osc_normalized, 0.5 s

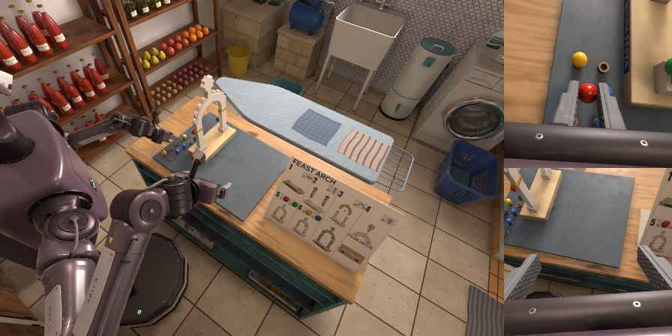R 412 -254 372, 58 41 -71, 57 -82 0, 110. L 481 223 83, 65 10 -76, 33 -93 16, 20. Base. Camera 253 -610 968, 39 44 -81, 80 -60 6

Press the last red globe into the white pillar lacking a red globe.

[0.000, -0.002, 0.000, 0.000, 0.000, 0.000, -1.00, 0.415, 0.051, 0.092, -0.518, -0.217, 0.064, 1.00, 0.000, 0.000, 0.000]
